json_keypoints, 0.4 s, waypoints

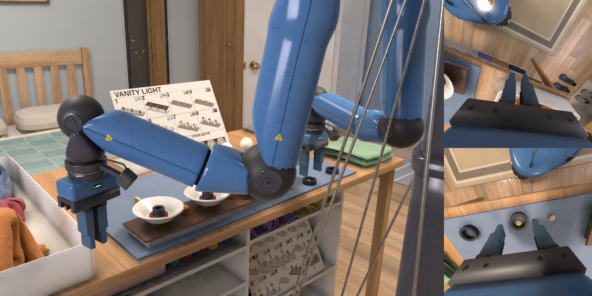R 310 -331 856, 0 0 -100, 21 98 0, 58. L 370 420 932, 0 0 -100, 0 100 0, 14. Base. Camera -226 811 1319, 58 -75 -31, -79 -61 0
{"right": {"points": [309.8, -331.0, 975.5, 301.7, -369.4, 855.6, 317.9, -293.2, 855.4]}, "left": {"points": [370.0, 420.8, 1051.6, 369.9, 437.5, 931.5, 369.8, 403.2, 931.6]}, "base": [0.0, 0.0, 0.000]}

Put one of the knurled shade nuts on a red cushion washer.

{"right": {"points": [309.4, -328.8, 944.9, 301.4, -367.2, 825.0, 317.6, -291.0, 824.9]}, "left": {"points": [370.0, 421.0, 1051.5, 369.9, 437.6, 931.4, 369.8, 403.3, 931.6]}, "base": [0.1, 0.1, 0.000]}
